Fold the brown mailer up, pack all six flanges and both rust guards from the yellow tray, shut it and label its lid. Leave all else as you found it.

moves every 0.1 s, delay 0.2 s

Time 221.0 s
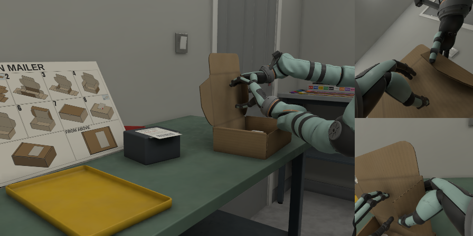C510 R549525535451550429418500557057t513503604i518573605m504573605e662514542 L544528519429524566518597484056t512495604i518427605m503426605e585536412

R495499499t500501500i500495500m500495500
R494499499t500501500i500495500m500495500
R493500499t500499500i500495500m500495500
R493500500i500495500m500495500
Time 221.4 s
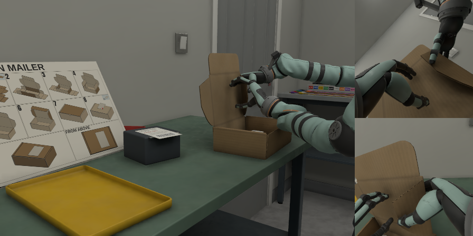C510 R548525535451550428418500557052t513502605i518566605m504567605e660514542 L544528519429524566518597484056t512495604i518427605m503426605e585536412

R495500500i500495500m500495500
R496500499i500495500m500495500
Rt500501500i500496500m500495500
Ri500495500m500495500
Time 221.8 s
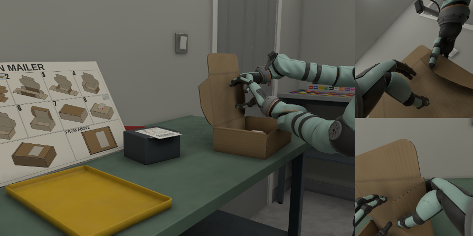C510 R546525536451550428418500557049t513499604i518561605m504562605e658514542 L544528519429524566518597484056t512495604i518427605m503426605e585536413

Ri500496500m500495500
Ri500495500m500495500
Ri500495500m500495500
Ri500495500m500495500
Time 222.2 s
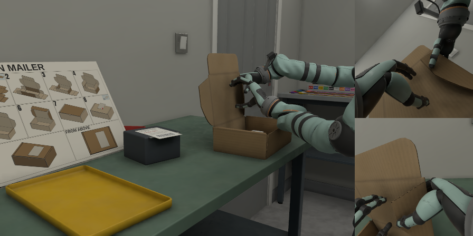C510 R545525536451550429418500557043t513499604i518555605m504555605e658514542 L544528519429524566518597484056t512495604i518427605m503426605e585536413

Ri500495500m500495500
Ri500495500m500495500
Ri500495500m500495500
Ri500495500m500495500
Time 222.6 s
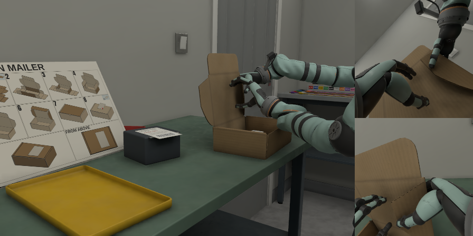C510 R545525536451550429418500557038t513499604i518550605m504550605e658514542 L544528519429524566518597484056t512495604i518427605m503426605e585536413

Ri500495500m500495500
Rt500508501i500497499m500499499
Rt500510501i499497498
Ri500503499m500505500
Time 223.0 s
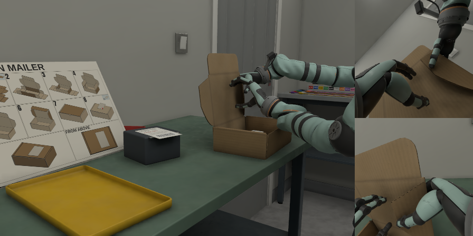C510 R545525536451550429418500557032t513499604i518544606m504544605e658514542 L544528519429524566518597484056t512495604i518427605m503426605e585536413

Rt499507500i500513501m500514501
Ri501523501m500520501
Rm500516500
Rt499504500i500515500m500514500
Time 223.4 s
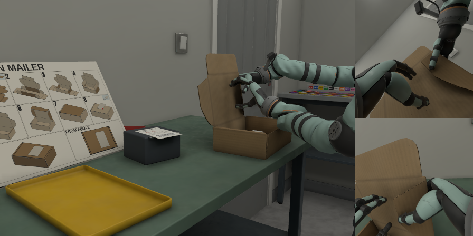C510 R545525536451550429418500557029t514506605i518546605m504548605e658514542 L544528519429524566518597484056t512495604i518427605m503426605e585536413

Rt499504500
Rt499504499
Rt499504499
R500499499t499504499
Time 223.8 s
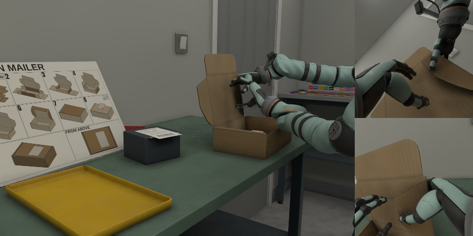C510 R545525536451550429418500557047t513508605i518568606m504568605e658514542 L544528519429524566518597484056t512495604i518427605m503426605e585536413

R501498499
R505497500
R510497500
R514496503
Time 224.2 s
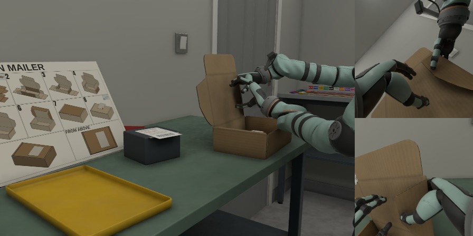C510 R546525536451550429418500557046t512510604i518568606m504569605e658514542 L544528519429524566518597484056t512495604i518427605m503426605e585536413

R518496509
R522496517
R525497524
R523491530t500501501
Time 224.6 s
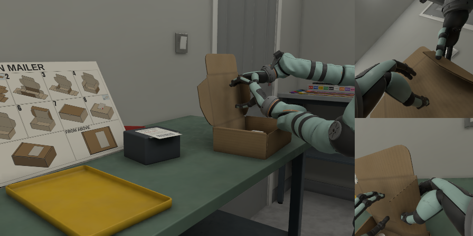C510 R554524541451550429418500557045t512511604i518568606m504569605e666513544 L544528519429524566518597484056t512495604i518427605m503426605e585536413

R518481533501500499500t500499501
R505472525506500495500t500498501
R491465513513499491500
R482462502519499486500e475459518
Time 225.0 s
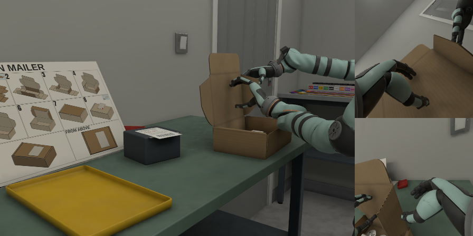C510 R561517554452554431418500557045t512511605i518568606m504569605e670506548 L544528519429524566518597484056t512495604i518427605m503426605e585536412

R479461496524500483500e468454516
R478461494527501482500e462453511
R478462493528500481500
R478464492527500481500
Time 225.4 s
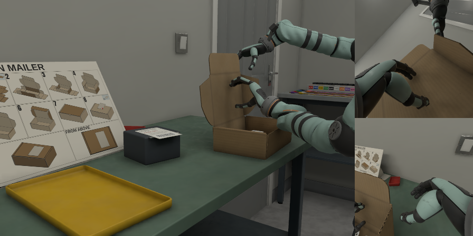C510 R554504555466580450417501556046t512510605i518568606m504569605e661491554 L544528519429524566518597484056t512495604i518427605m503426605e585536412

R478465491527500482500
R475471486523500484500
R470479478518500488500
R466490468511500493500
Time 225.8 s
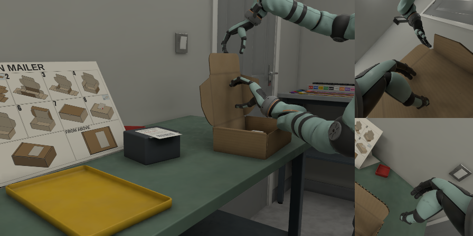C510 R545490553491599487418500557046t512510605i518568606m504569605e641472553 L544528519429524566518597484056t512495604i518427605m503426605e585536412

R462499459
R461506456
R462510455
R473515463
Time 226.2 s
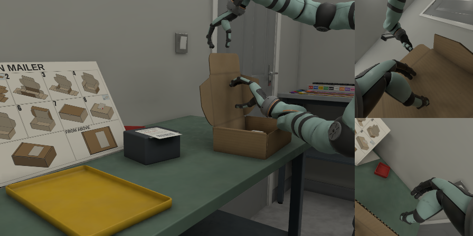C510 R530487539501600500418500557046t512510605i518568606m504569605e621464542 L544528519429524566518597484056t512495604i518427605m503426605e585536413

R487520476
R497520487
R501514494
R502507498
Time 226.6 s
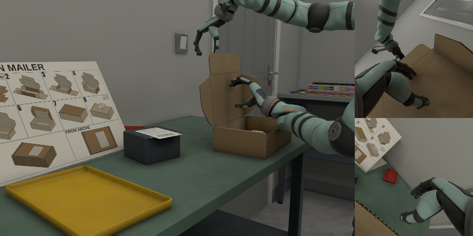C510 R520495527500600500418500557046t512510605i518568606m504569605e610466532 L544528519429524566518597484056t512495604i518427605m503426605e585536413

hold
R501500499
hold
R501498499t500498500i500502500m500501500
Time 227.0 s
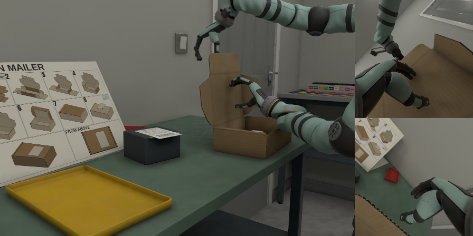C510 R520498526500600500418500557046t512510605i518568606m504569605e611468532 L544528519429524566518597484056t512495604i518427605m503426605e585536412

R500493500t500496500i500504500m500504500 L501498500
R500487501i500504500 L503498500
R507481510 L503498500e497498501
R516477522 Le494498501
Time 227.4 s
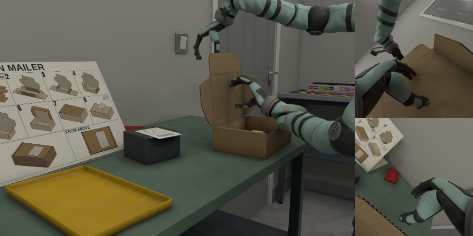C510 R520495526500600500418500557052t512507605i518572606m504572605e610467532 L544528519429524566518597484056t512495604i518427605m503426605e585536413

R527479533 L501497500
R536487539 Le493498501
R540493541499500501500 L501497500
R540497539496500502500 Le493497501
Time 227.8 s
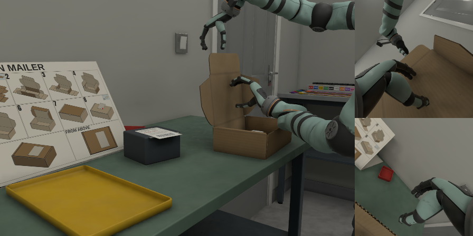C510 R528488537500600500418500557054t512506605i518573606m504573605e616465538 L544527520429524566519597484056t512495604i518427605m503426605e584536413

R536508531489500506500 L500497499
R529521519481500512500 Le494497501
R526529512476500516500
R525533508473500518500 L501498498e494497501
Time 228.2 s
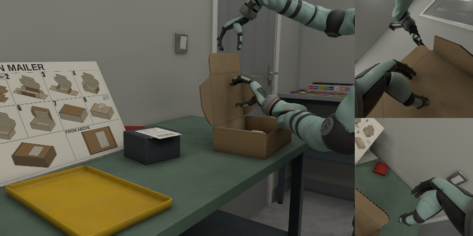C510 R545492553489598484418500557054t512506605i518573606m504573605e640472553 L544527520429524566518597484056t512495604i518427605m503426605e581535413

R524535506472500519500 Le494498501
R524535506472500520500 L500497499
R523535505473500519500 L500497499
R521535504475500518500
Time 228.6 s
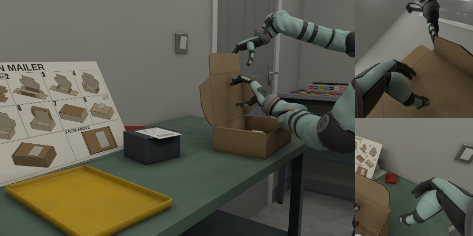C510 R554504555467581451417501556054t512506605i518573606m504573605e656485555 L544527520429524566518597484056t512495604i518427605m503426605e579534412

R515534497481501513500 L500498498
R507532488489501507500 L500497498
R501524485495500503500
R499514488
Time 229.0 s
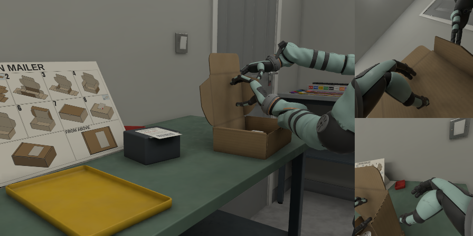C510 R561518555452553430417500556054t512506605i518573606m504573605e669504549 L544526520429524566518597484056t512495604i518427605m503426605e579534413

R500507492
hold
hold
R500498499
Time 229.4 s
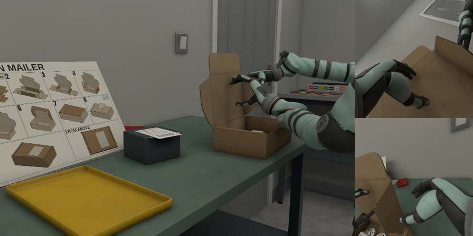C510 R561524551451550428417500556054t512506605i518573606m504573605e671510545 L544526520429524566518597484056t512495604i518427605m503426605e579534413

hold
R498498494
R495497488
R492497481
R490497474
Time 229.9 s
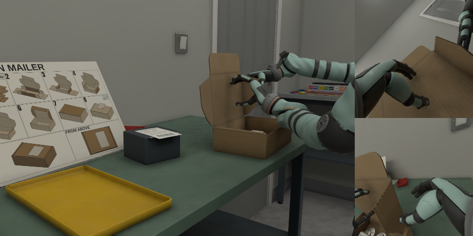C510 R560524550452550428417501556054t512506605i518573606m504573605e670511545 L544526520429524566518597484056t512495604i518427605m503426605e579534413

R486498472
R481498474
R481499481
R484500488t502499500
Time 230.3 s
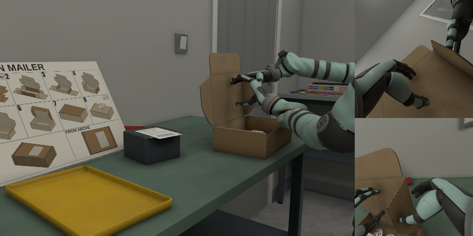C510 R556524541452550428417501556054t512506605i518573606m504573605e668511545 L544526520429524566518597484056t512495604i518427605m503426605e579534413

R490500493t502499499
R496498496t502500499
hold
hold
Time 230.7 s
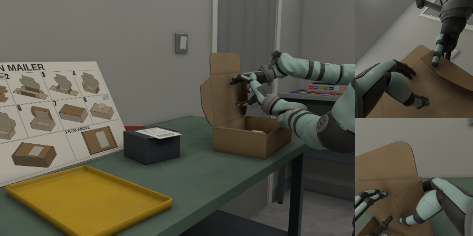C510 R549525536452550428417501556055t512505605i518573606m504573605e662512544 L544526520429524566518597484056t512495604i518427605m503426605e579534413

Rt502501500
hold
hold
R499498498
Rt502502501
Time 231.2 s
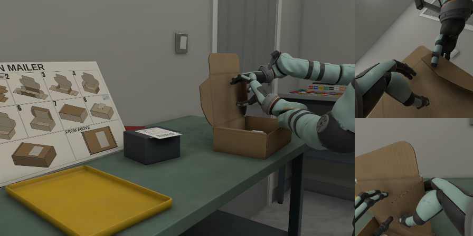C510 R549525535452550428417501556055t513505604i518573606m504573605e662512544 L544526520429524566518597484056t512495604i518427605m503426605e579534413

hold
hold
hold
hold
R499498498t501500500i500497500m500496500
